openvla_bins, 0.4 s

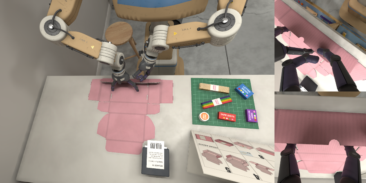R -72 -11 829, 12 57 81, 99 2 -16, 126, tips 0 -74 146, 0 74 146. L 24 -68 795, -23 58 78, 84 -28 46, 0, tips 0 -1 146, 0 -11 108. Base. Camera 1573, -15 -34 -93

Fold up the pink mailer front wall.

128 128 128 128 128 128 236 128 128 128 128 127 129 128 118 127 128 128 128 0 128 128 128 128 128 128 128 128 128
